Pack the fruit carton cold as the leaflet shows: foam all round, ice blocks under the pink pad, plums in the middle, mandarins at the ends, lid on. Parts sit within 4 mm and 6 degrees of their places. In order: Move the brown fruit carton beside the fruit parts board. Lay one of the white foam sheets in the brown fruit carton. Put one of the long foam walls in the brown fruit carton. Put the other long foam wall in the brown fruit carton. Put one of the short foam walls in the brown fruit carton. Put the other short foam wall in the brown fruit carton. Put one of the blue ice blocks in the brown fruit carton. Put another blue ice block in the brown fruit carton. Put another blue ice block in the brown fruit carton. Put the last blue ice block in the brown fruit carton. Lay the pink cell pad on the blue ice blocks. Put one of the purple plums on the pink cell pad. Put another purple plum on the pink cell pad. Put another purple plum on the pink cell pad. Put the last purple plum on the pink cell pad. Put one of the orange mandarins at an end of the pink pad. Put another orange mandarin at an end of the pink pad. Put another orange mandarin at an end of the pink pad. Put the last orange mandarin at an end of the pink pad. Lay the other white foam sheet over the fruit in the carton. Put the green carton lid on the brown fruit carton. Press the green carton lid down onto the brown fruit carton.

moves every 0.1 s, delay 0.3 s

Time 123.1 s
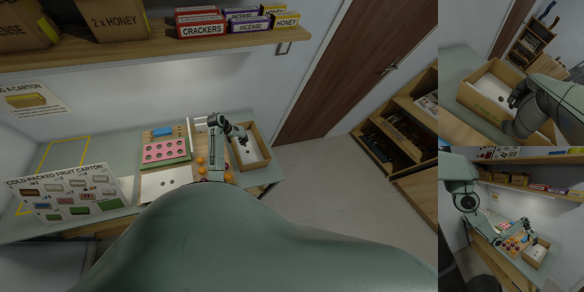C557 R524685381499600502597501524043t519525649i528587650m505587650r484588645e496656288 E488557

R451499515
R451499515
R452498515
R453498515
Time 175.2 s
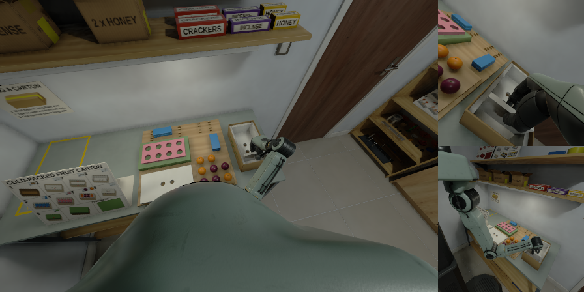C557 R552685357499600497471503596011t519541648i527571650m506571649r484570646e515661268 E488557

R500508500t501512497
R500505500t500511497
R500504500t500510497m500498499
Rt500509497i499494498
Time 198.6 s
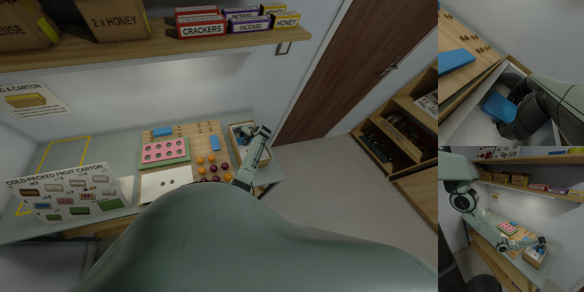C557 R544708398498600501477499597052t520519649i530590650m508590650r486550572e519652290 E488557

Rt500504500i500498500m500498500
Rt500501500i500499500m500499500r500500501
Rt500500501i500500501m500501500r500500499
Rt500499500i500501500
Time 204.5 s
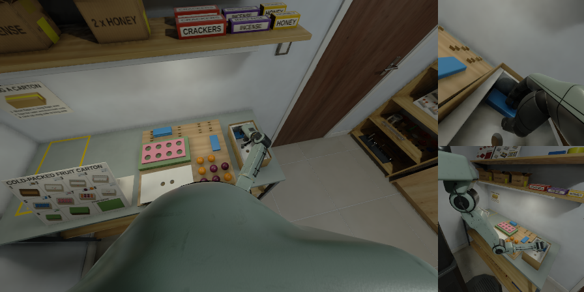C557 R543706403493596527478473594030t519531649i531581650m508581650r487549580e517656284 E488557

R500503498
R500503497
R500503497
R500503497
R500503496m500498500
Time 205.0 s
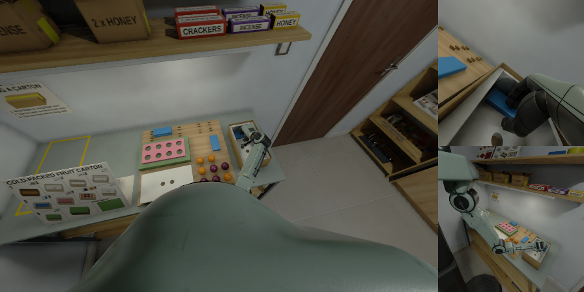C557 R543706403493596526478473594031t519531649i531581650m508581650r487549580e517656284 E488557

hold
R500503497m499497500
hold
R500503498m499496499
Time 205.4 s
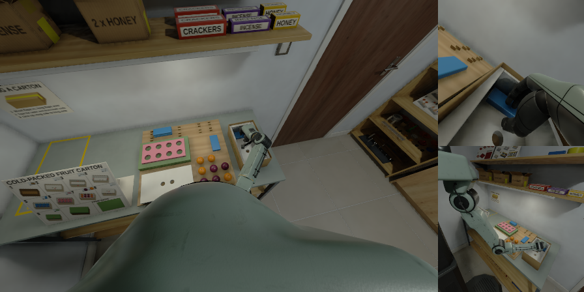C557 R543706402493596526478473594031t519531649i531581650m509582650r487549580e517656283 E488557

hold
Rm500496499
hold
hold
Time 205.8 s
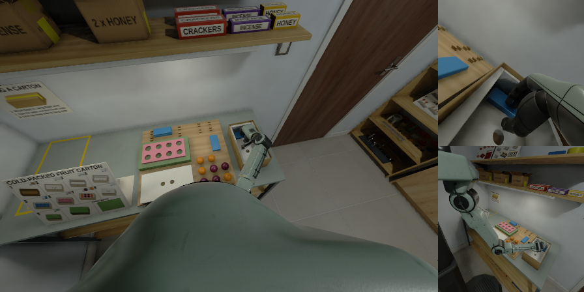C557 R543706401493596526478473594031t519531649i531581650m508582650r487549580e517656283 E488557

R500499497
R500496495499500500500m500497500
R502494491497500499500m500499500
R503493486494500499500m500502500
R504495481492500499500
R506498478491500498500
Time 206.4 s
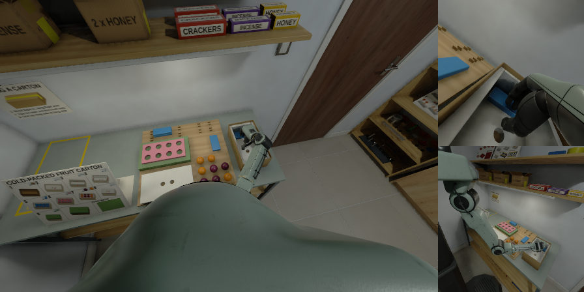C557 R543705400493596526478474594029t519531649i531581650m508578649r487549580e516657282 E488557

R506499480491500498500
R504499484492500498500
R503499489494499498500
R502500493496500499500
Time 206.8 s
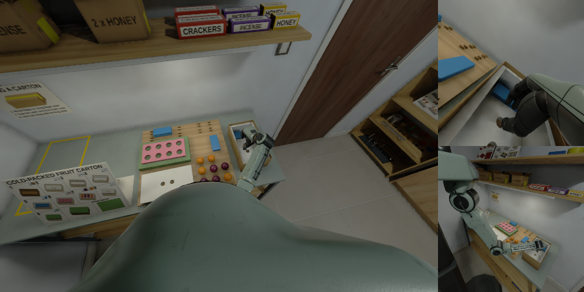C557 R545703392495599515478484596030t519531649i531581650m508580649r487549580e516658279 E488557

R501500497498500500500
R500500499
hold
hold
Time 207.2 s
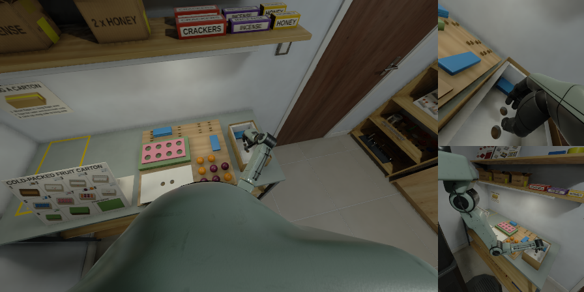C557 R547703386498600507477493597030t519531649i531581650m508580649r487549580e516658279 E488557

Ri496512500m497510500
Ri496516502m498514503
Ri497516501m498516503
Ri500516500m500516502
Ri501516499m500516501
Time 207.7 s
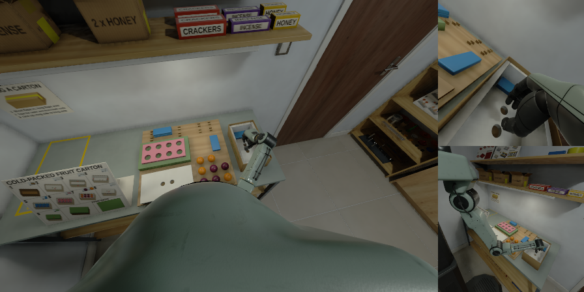C557 R547703386498600506477494597032t519531649i530583650m507582649r487549580e516658279 E488557

Ri501516499m500516501
Rt500501500i500516498m500516500
Ri500516497m500516499
Ri500516496m500517498
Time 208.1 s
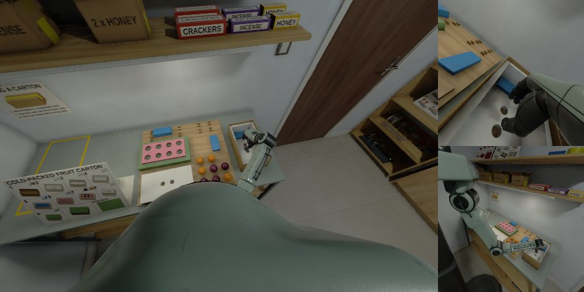C557 R547703386498600506477494597054t519531649i528605651m506604653r487549580e516658279 E488557

Ri501515495m500517497
Ri501513495m500516496
Ri501510495m500516495
R499500500i501507497
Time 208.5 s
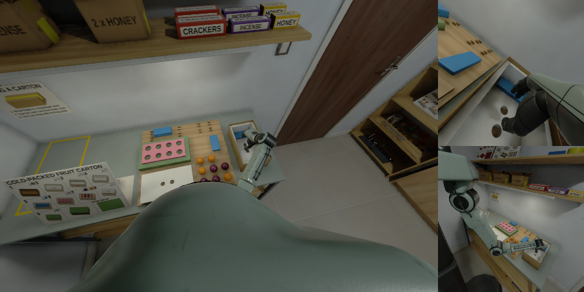C557 R547703386498600506477494597074t519532649i528626648m506625652r487549580e516658279 E488557

R496501503501500500500i500505498
R493503506502500500500m500502499
R491504508503500501500
R490505509504500501500
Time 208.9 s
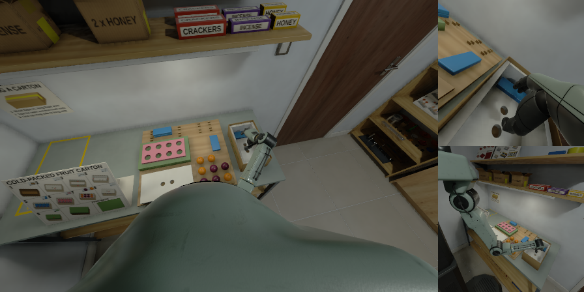C557 R547703386498600506477494597091t519532649i529641642m506644647r487549580e516658279 E488557

R493505507503500501500
R496506504
R499506501501500500500
R500505500
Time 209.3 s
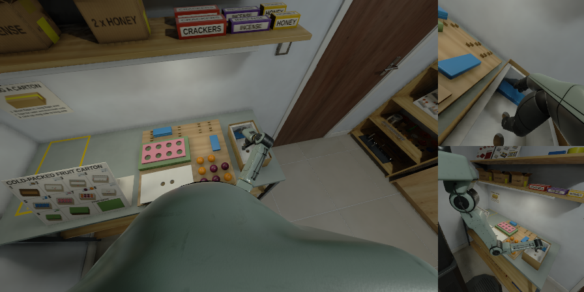C557 R543705389497599510477489597093t519532649i529642642m506646646r487549580e515658279 E488557

hold
hold
R500500499
R501500498
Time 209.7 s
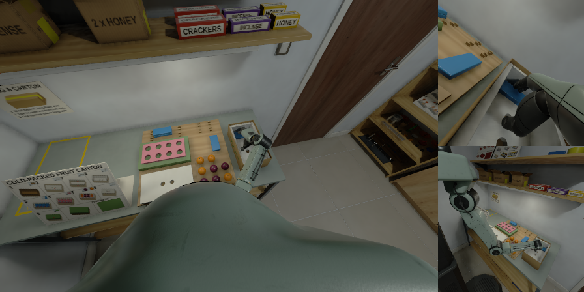C557 R542707390496599512477488597093t519532649i529642642m506646646r487549580e515658279 E488557

R501500497
R500500497
R500500497
R500500497
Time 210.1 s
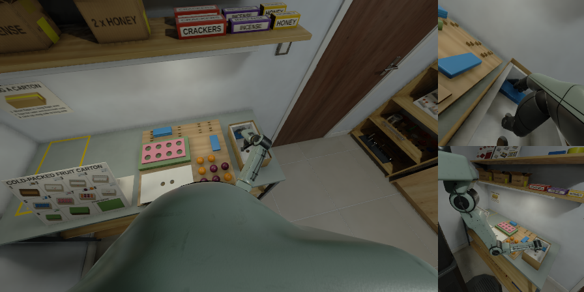C557 R542707390496599512477488597093t519532649i529642642m506646646r487549580e515658279 E488557

hold
hold
R500499500
hold
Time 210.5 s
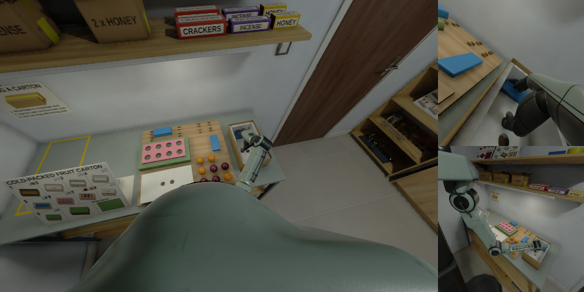C557 R542707389496599512477488597093t519532649i529642642m506646646r487549580e514659277 E488557

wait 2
R500500500499500500500
R501500500497500499500
R501500500496500499500
R501500500496500499500
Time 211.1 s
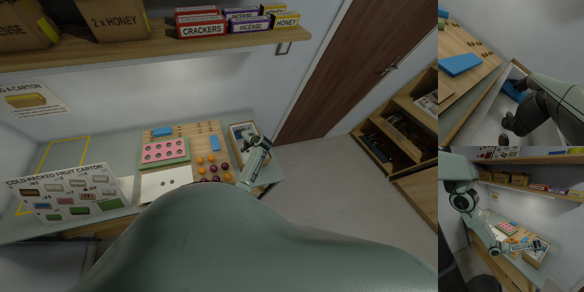C557 R542707389496599512477488597093t519532649i529642642m506646646r487549580e514659277 E488557

R501501501497500499500
R501500501497500499500
R501501500m499500500
Rm498500500
